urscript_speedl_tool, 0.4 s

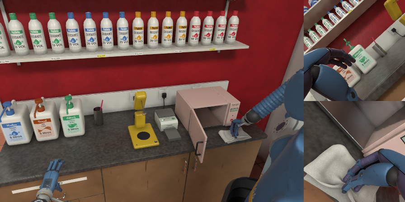R 599 939 1185, 1 100 -4, -30 4 95, 2, tips 15 28 144, 24 45 143, 6 46 143, -11 42 138. L -440 895 767, -5 65 76, 4 76 -65, 116, tips 15 27 139, 23 -111 142, 6 -111 142, -10 -112 137. Camera 1821, 1 50 87, 100 -3 0

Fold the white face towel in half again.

speedl(in_tool([0.000, 0.004, -0.001, 0.00, 0.00, 0.00]), a=5) # right
rq_move(255) # right
set_thumb([0.000, 0.000, 0.000]) # right
set_index([0.000, 0.000, 0.000]) # right
set_middle([0.000, 0.000, 0.000]) # right
set_ring([0.000, 0.000, 0.000]) # right
speedl(in_tool([0.000, 0.000, 0.000, 0.00, 0.00, 0.00]), a=5) # left
rq_move(0) # left
set_thumb([0.000, 0.000, 0.000]) # left
set_index([0.000, 0.000, 0.000]) # left
set_middle([0.000, 0.000, 0.000]) # left
set_ring([0.000, 0.000, 0.000]) # left
